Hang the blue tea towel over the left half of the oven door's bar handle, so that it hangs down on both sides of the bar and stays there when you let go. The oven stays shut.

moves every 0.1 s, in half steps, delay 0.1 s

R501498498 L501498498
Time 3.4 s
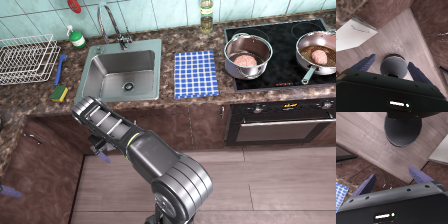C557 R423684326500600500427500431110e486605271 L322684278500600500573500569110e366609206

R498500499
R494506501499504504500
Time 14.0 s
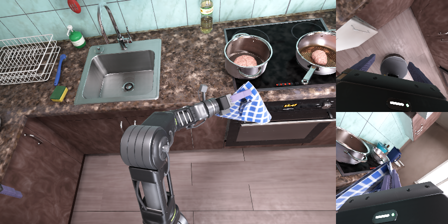C557 R551681376591512540532417454004e466612295 L323684278500600500573500569110e366609206

R596510518503488500500
R594512529503486500500
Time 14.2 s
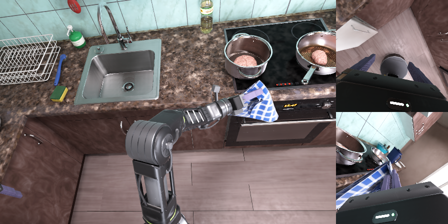C557 R562683377590512542533418453004e468614299 L322684278500600500573500569110e366609206

R592514535503486500500
R590514539502486501500
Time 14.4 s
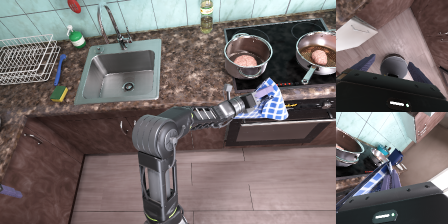C557 R575685381587511548535418454004e470618304 L322684278500600500573500569110e366609206

R583514541502486501500
R577514539500486500500
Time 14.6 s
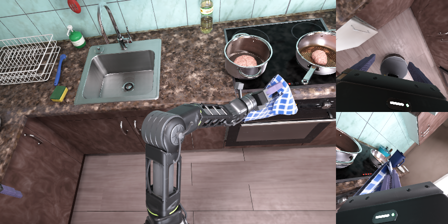C557 R585686386585511551537419455004e475623310 L323684278500600500573500569110e366609206

R566516535499488502500
R555518534500492503500
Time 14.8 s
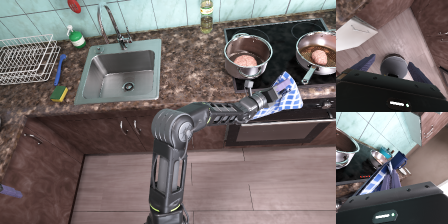C557 R592688389583510554538418457004e480628314 L323684278500600500573500569110e366609206

R539520531500494503500e524544527
R526518526e515538523
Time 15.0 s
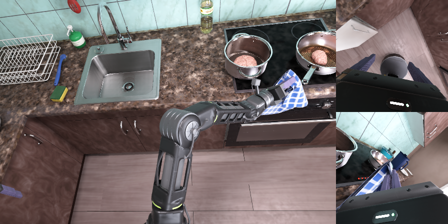C557 R600690394581511557541419458004e484633317 L323684278500600500573500569110e366609206

R512510514
hold
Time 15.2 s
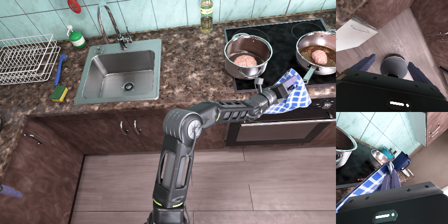C557 R602692396581512558541419459004e486637320 L323684278500600500573500569110e366609206

hold
hold
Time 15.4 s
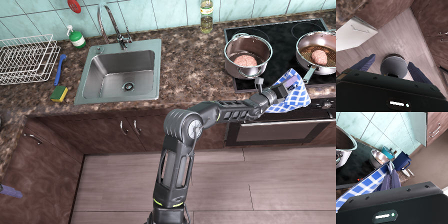C557 R602692396581512558541419459004e486638320 L323684278500600500573500569110e366609206

hold
hold
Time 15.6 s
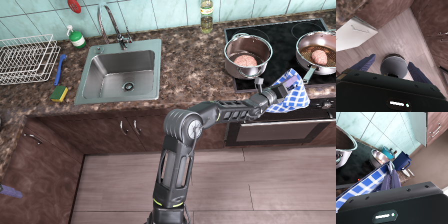C557 R602692396581512558541419459004e486638320 L323684278500600500573500569110e366609206

hold
R498496499
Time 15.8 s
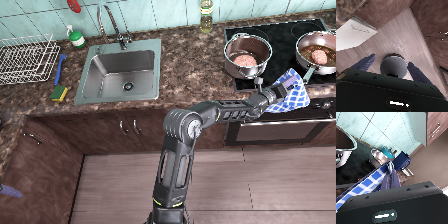C557 R602693397581512558541419459004e486638320 L323684278500600500573500569110e366609206

hold
hold
hold
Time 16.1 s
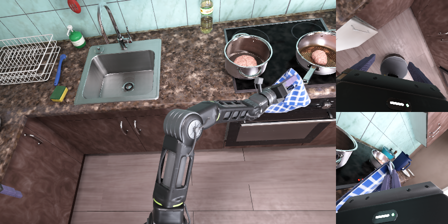C557 R602692397581512558541419459004e486638320 L323684278500600500573500569110e366609206

hold
hold
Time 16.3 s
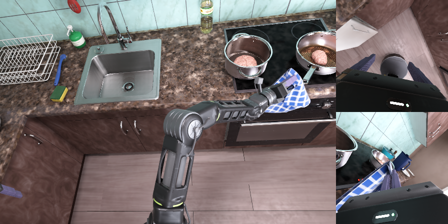C557 R602692397581512558541419459004e486638320 L323684278500600500573500569110e366609206

hold
hold
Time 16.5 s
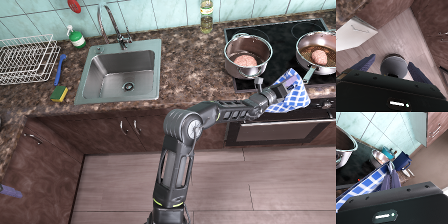C557 R602692397581512558541419459004e486638320 L323684278500600500573500569110e366609206

hold
hold
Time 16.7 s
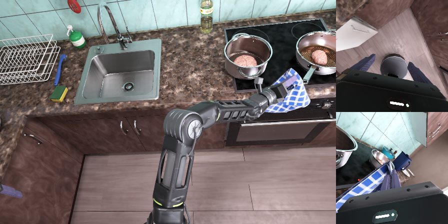C557 R602692397581512558541419459004e486638320 L323684278500600500573500569110e366609206

hold
hold
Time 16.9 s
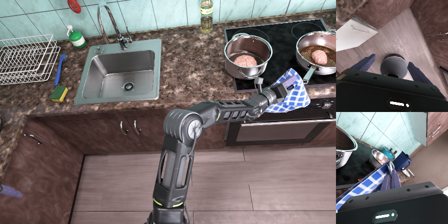C557 R602692397581512558541419459004e486638320 L323684278500600500573500569110e366609206

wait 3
R503520497493502497500
R505544497485504490500
